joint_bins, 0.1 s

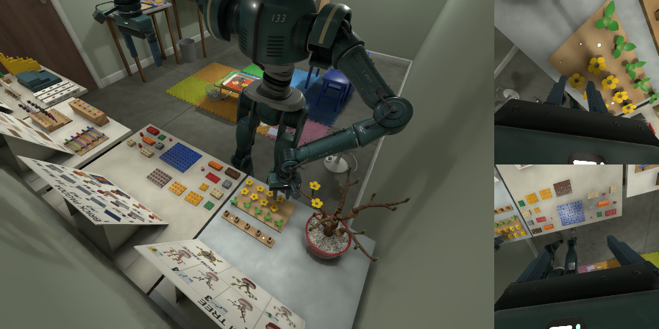R joints -24 138 32 108 -49 77 -143, 408 -266 455, 0 0 -100, 0 -100 0, 110. L joints 61 56 -102 103 63 -60 93, 374 275 47, 0 0 -100, 60 -80 0, 38. Torso joints 491. Base. Camera 839 421 779, -54 -36 -76, -56 83 1

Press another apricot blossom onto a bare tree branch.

128 128 128 128 128 128 128 255 126 126 128 124 127 130 127 89 128 128 128 128
